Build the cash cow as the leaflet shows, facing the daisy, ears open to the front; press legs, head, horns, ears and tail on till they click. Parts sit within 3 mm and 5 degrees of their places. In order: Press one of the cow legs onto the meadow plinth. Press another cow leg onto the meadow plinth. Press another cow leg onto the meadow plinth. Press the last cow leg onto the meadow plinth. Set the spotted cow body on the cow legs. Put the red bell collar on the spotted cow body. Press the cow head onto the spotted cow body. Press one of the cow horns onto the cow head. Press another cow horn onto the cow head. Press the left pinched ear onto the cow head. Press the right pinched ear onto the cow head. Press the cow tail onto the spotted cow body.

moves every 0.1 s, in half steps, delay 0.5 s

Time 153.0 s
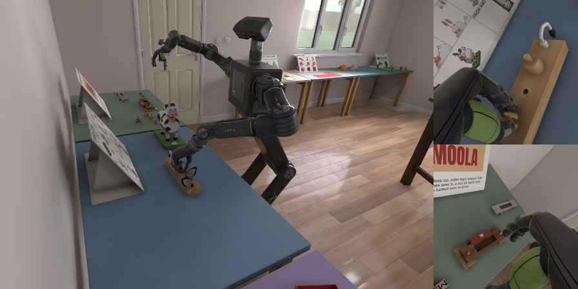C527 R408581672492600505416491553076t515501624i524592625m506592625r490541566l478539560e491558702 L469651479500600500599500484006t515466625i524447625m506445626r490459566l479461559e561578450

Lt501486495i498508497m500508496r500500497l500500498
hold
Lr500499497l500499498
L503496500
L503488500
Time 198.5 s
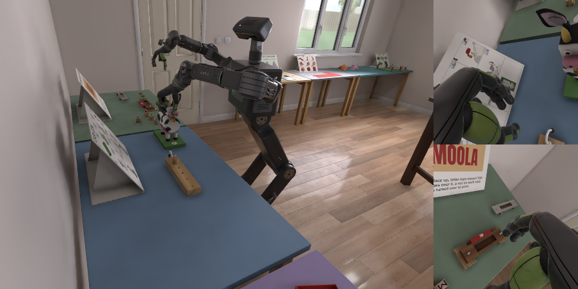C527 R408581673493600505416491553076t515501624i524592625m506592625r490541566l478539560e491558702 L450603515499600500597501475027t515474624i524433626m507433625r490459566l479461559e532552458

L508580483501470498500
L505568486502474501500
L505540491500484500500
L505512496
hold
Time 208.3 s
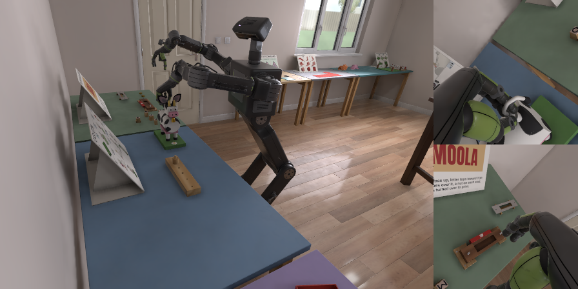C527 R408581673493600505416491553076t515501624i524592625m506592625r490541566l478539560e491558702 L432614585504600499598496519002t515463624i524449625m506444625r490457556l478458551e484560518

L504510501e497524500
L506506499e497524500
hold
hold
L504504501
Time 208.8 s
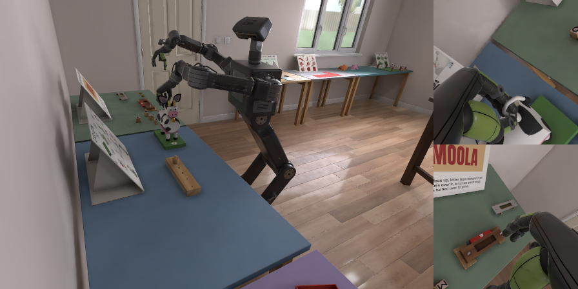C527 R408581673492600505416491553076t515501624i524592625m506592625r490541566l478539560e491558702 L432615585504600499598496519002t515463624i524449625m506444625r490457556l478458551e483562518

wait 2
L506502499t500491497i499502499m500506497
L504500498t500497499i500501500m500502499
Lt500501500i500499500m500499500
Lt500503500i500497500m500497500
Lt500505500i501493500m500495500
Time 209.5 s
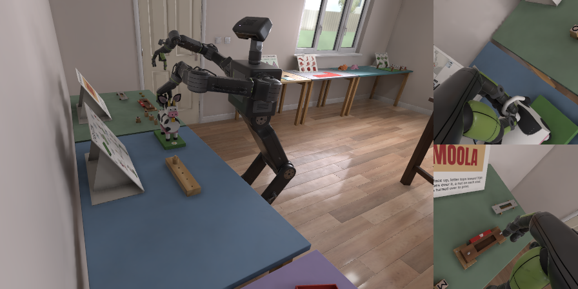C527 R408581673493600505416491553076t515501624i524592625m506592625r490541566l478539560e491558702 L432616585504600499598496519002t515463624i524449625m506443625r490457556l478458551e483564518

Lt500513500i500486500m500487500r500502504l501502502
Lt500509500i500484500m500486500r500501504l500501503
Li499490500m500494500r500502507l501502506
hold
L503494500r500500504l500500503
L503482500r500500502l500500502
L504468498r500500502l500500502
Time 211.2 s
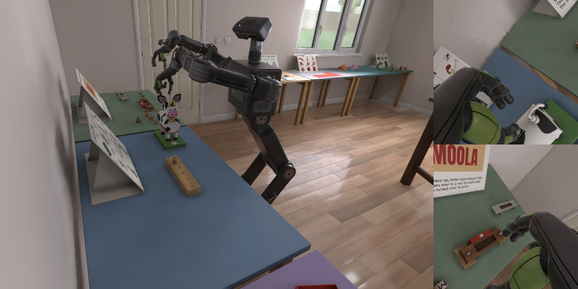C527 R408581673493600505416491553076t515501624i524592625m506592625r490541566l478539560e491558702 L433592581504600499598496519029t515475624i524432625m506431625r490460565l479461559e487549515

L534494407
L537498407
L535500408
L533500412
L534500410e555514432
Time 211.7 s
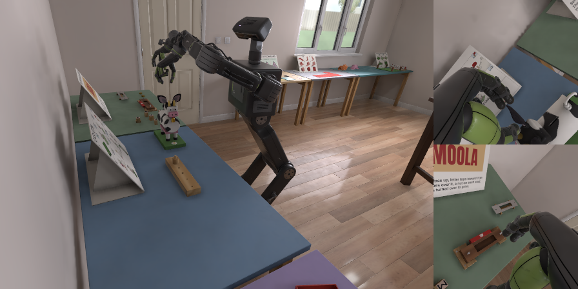C527 R408581672493600505416491553076t515501624i524592625m506592625r490541566l478539560e491558702 L441577560504600499598496519029t515475624i524432625m506431625r490460565l479461559e496539498

L534502410e559516434
L530508419e555520442
L524514433
L515510461
hold
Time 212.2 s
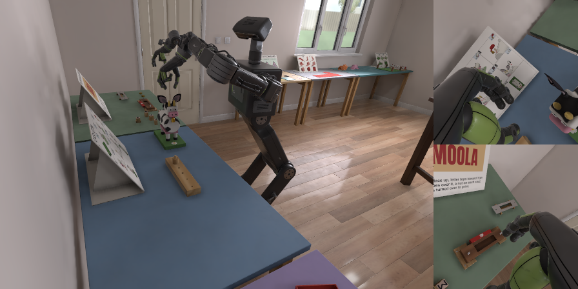C527 R408581673493600505416491553076t515501624i524592625m506592625r490541566l478539560e491559702 L449578537504600499598496519029t515475624i524432625m506431625r490460565l479460559e509544476

hold
hold
hold
hold
hold
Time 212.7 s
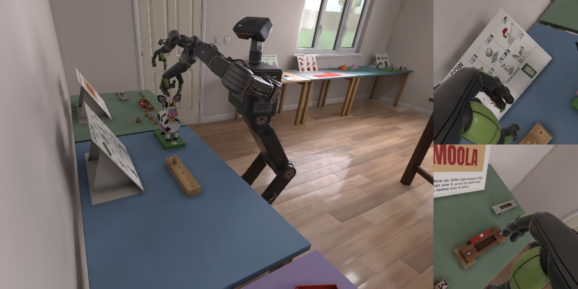C527 R408581672492600505416491553076t515501624i524592625m506592625r490541566l478539560e491558702 L454580523504600499598496519029t515475624i524432625m506431625r490460565l479460559e519548466

hold
hold
hold
hold
hold
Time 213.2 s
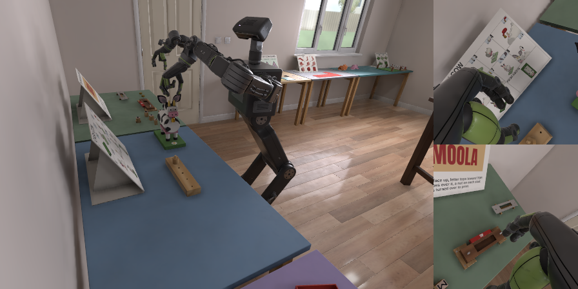C527 R408581673493600505416491553076t515501624i524592625m506592625r490541566l478539560e491558702 L454580523504600499598496519029t515475624i524432625m506431625r490460565l479460559e519548466

hold
hold
hold
hold
hold
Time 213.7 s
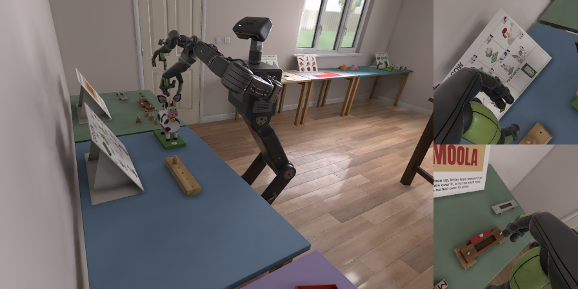C527 R408581673493600505416491553076t515501624i524592625m506592625r490541566l478539560e491558702 L454580523504600499598496519029t515475624i524432625m506431625r490460565l479461559e519547466

hold
hold
hold
hold
hold
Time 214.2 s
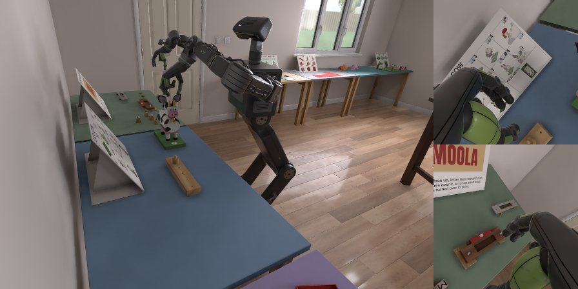C527 R408581673493600505416491553076t515501624i524592625m506592625r490541566l478539560e491558702 L454580523504600499598496519029t515475624i524432625m506431625r490460565l479461559e519547466

done
